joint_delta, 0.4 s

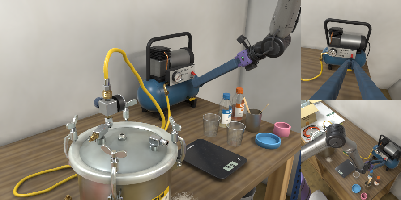R joints 38 49 112 130 41 -162, 877 -396 164, 82 0 -57, 0 -100 0, 0. Torso joints 330. Camera 25 690 642, 68 -62 -39, -68 -74 0

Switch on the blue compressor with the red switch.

R491501483498487515500
